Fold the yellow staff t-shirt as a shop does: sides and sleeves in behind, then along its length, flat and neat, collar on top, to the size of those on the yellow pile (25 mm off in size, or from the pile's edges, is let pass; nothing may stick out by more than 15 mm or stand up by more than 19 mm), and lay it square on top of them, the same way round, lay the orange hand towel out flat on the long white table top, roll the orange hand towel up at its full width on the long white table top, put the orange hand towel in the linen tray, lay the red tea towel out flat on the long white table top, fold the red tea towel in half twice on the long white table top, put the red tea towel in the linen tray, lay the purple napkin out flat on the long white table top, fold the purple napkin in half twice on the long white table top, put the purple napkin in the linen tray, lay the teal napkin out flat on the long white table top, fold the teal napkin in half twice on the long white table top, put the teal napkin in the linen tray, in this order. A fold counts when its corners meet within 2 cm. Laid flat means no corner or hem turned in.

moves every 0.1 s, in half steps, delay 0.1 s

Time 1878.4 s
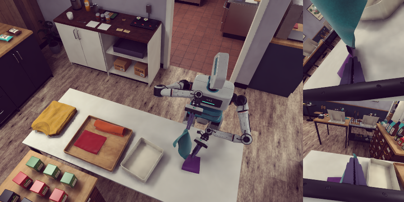C550 R568832454467547418407500537002e517805525 L586921442441537429452554569003e694879460

hold
L500500500500500500490
hold
hold
hold
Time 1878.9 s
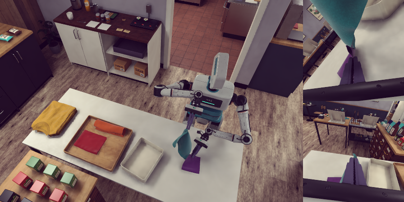C550 R568832454467547418407500537002e517805525 L586921442441537429452555569003e694879460

hold
hold
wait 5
R500498500 L500498500
R496488498496498500500 L498486498
R494476496494498502500 L498474494
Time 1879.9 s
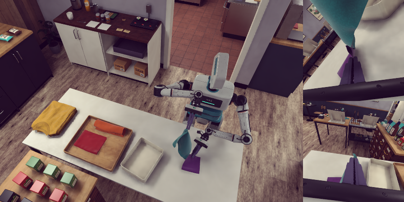C550 R568830453468546417407500536002e516806526 L586920441441537429452554568003e694878460

R494472496494498502500 L496468494
R494470494494498502500 L496466494
R494472494492498502500 L496466494
R494472496492498502500 L496468496e496482488
R494472496494498502500 L496468494e496480488
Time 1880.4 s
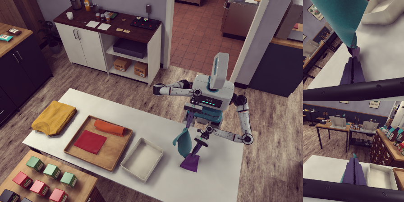C550 R566823452468540414406500535002e515805529 L585911440441537429452555569003e693874458

R492470494494498502500 L496466494e496482490
R490462490492496504500 L496458488e498478490
R486454484490496502500 L496450482e500472486
R484450484490496502500 L494444478e500468486
R484452484490494504500 L494444478e498468486
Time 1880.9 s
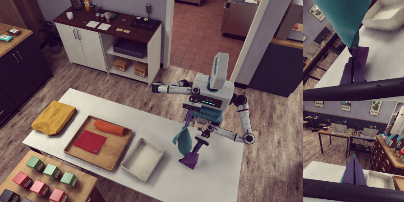C550 R563812449470533410405500532002e513804533 L584898436441538429452554569003e693867454

R484450484490496504500 L494444478
R484450482492496502500 L494444478
R486450482492496502500 L496442476
R486450484490496502500e492496516 L496442476
R486452484490496502500 L498444478
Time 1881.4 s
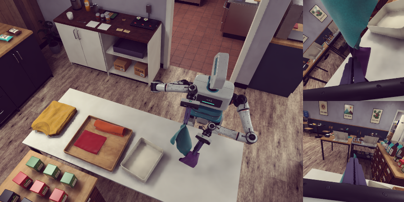C550 R559798444473524407404500528002e511803537 L582883430441538429452554569003e693859451

R484454484492496502500 L500446478e504464490
R486454484494496502500 L500448476e504464492
R486454484494496502500 L498448474e504466494
R486454484494498502500 L498448476e502468494
R486460484494498502500 L500450478e502472496
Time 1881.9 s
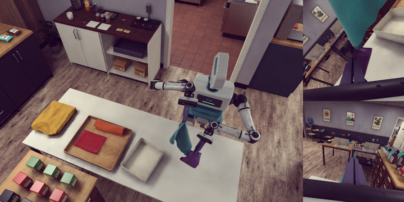C550 R554785440476519405403500525002e510802538 L582868423441538429452555569003e693849449

R492474490496498500500 L500468486e502482498
L500490496500500502500
hold
hold
L500500500
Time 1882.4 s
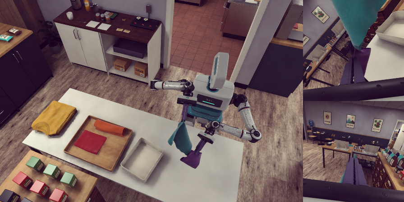C550 R553782439477517404403500524002e510802538 L582864422441537429451554569003e694847449

hold
hold
hold
hold
hold
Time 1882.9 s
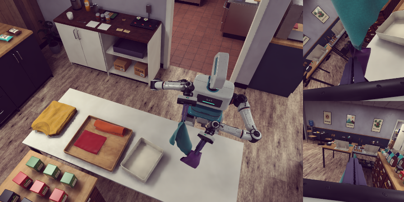C550 R553782439477517404403500524002e510802538 L582864422441537429451554569003e694847449

hold
hold
hold
hold
hold
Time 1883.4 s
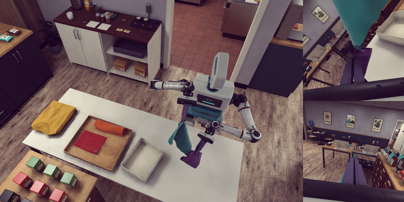C550 R553782439477517404403500524002e510802538 L582864422441537429451554569003e694847449

hold
hold
hold
hold
hold
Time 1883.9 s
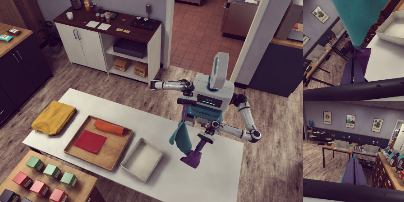C550 R553782439477517404403500524002e510802538 L582864422441537429451554569003e694847449

hold
hold
hold
hold
hold
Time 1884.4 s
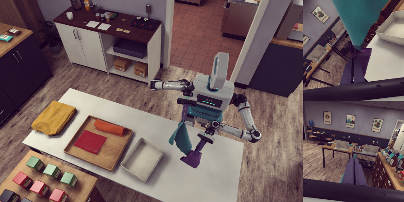C550 R553782439477517404403500524002e510802538 L582864422441537429451554569003e694847449

hold
hold
hold
hold
hold
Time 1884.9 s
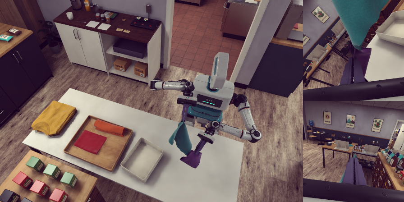C550 R553782439477517404403500524002e510802538 L582864422441537429451554569003e694847449

hold
B499500498
B499500493
B499500487
R500500500 B499500480
R498500500 B499500473
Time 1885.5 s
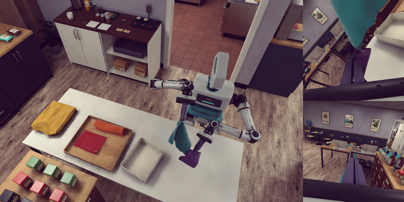C550 R549782442473517405404500527002e510802544 L577864424438537431454554570003e690847447

B498500466
L498500500 B497500460
L498500502 B497500455
R500500502 B497500450
B497500444
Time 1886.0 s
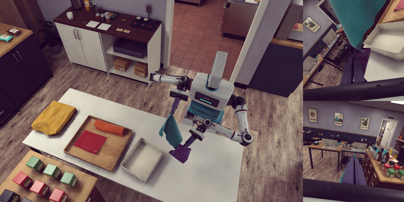C550 R532782458458517411409500542002e509802565 L557864436428537442466554577003e672847441

B496500439
L498498502 B496501435
B496501431
R500500500 B496500427
B495500424
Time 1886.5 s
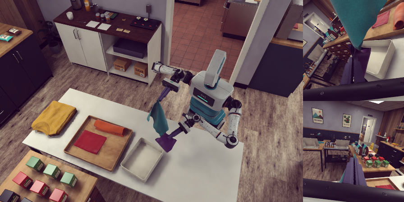C550 R511782489437517424423500564002e516802598 L529864462415537462486554583003e641847437

B495500421
R502498502 B495500419
B495501418
B495501417
B495500417
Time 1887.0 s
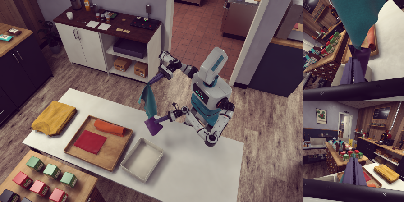C550 R497782533417517447446500584002e535802635 L505864501408537490512554583003e605847443

R500500500 B495500417
B495500418
B495501419
B495501421
B495500423
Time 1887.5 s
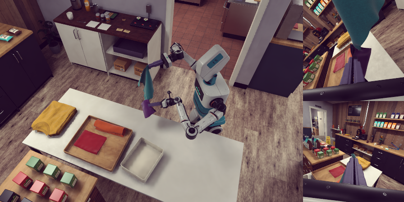C550 R497782579405517476475500597002e565802664 L495864546409537519538554575003e572847460

B496500426
B496500429
B496500433
B496500438
B496501442
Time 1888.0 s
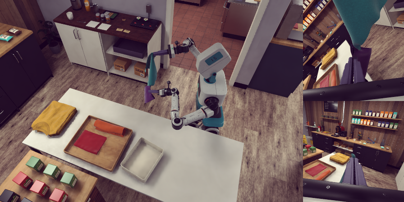C550 R508782617401517502502500600002e597802681 L498864585417537542556554563003e549847482

B497501447
L500500498 B497500453
R498500498 B498500459
B498500464
L500500498 B498500470
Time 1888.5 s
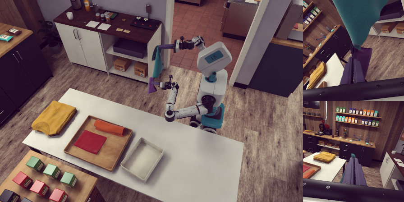C550 R521782639403517519519500598002e619802686 L505864610426537556566554552003e537847499

B498500477
L500500498 B499500484
R498500498 B500500491
hold
B504500500
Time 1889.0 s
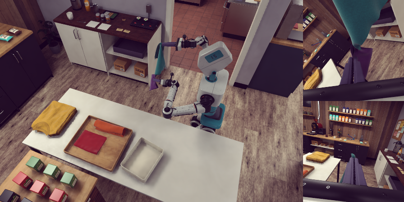C550 R525782645404517524524500597002e626802687 L508864617429537560569554548003e534847505

B510500500
B516500500
B522500500
B527500500
B533500500
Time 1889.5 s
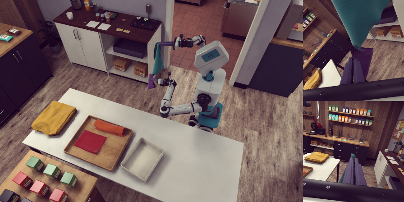C550 R516782648404517524524500597002e617802691 L499864620429537560569554548003e525847508

B538500500
B543500500
B548500500
B552500500
B556500500
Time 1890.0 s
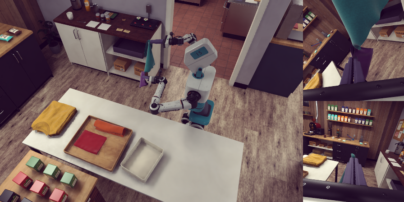C550 R494782658404517524524500597002e594802700 L476864629429537560569554548003e503847517

B559500500
B563500500
B566500500
B568500500
B569500500
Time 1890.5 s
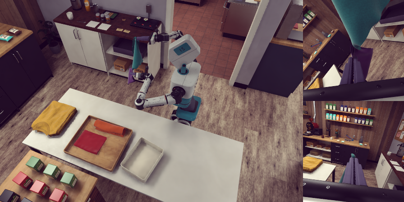C550 R461782671404517524524500597002e561802713 L444864642429537560569554548003e470847530

B571500500
B572500500
B573500500
B573500500
B572500500
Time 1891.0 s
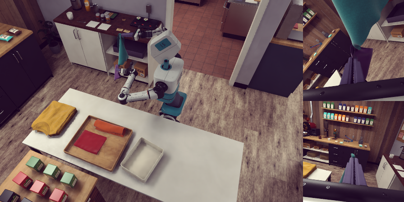C550 R424782686404517524524500597002e524802728 L407864657429537560569554548003e433847545

B570500500
B569500500
B567500500
B564500500
B561500500
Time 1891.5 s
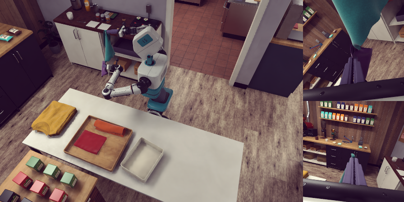C550 R388782700404517524524500597002e489802742 L371864671429537560569554548003e398847559

B558500500
B555500500
B550500500
B545500500
L502498498 B541500500
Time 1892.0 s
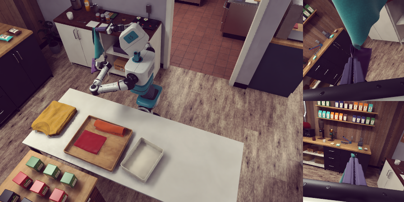C550 R361782711404517524524500597002e462802753 L344864682429537560569554548003e371847570

B536500500
B530500500
B524500500
R504498498 B519500500
B513500500
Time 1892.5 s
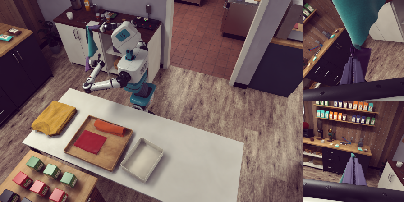C550 R347782716404517524524500597002e447802759 L330864688429537560569554548003e356847576

B507500500
B502500502
B501500506
B501500512
B501500519
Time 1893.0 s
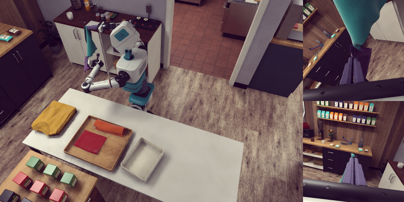C550 R344782715404517522523500597002e443802759 L327864686428537558568554550003e355847574

B502500525
R500498498 L500500498 B502500532
R498500498 B502500538
B503500544
L500500498 B503500550
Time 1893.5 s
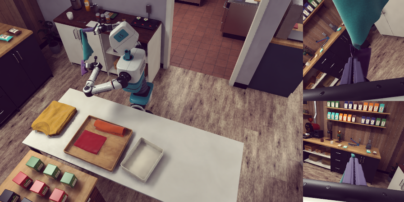C550 R333782698402517510510500600002e426802755 L321864668421537549561554558003e363847561

B503500555
R500500498 B504500559
B504500564
B504501569
L500498498500498500500 B504501572
